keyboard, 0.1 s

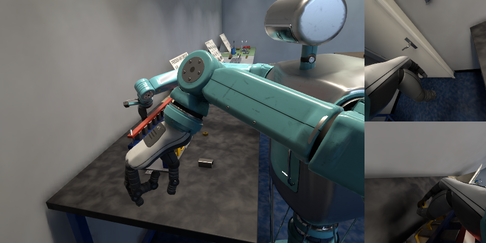R -217 436 1028, 0 100 0, -26 0 96, 9, tips 15 30 124, 16 64 125, 7 44 65. L -73 279 335, 0 100 1, 92 0 38, 28, tips 15 -17 124, 15 -76 126, 7 -43 74. Base. Camera 502, -3 39 92, 100 8 0

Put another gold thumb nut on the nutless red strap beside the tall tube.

R> a1 r7 s10 q4 x9
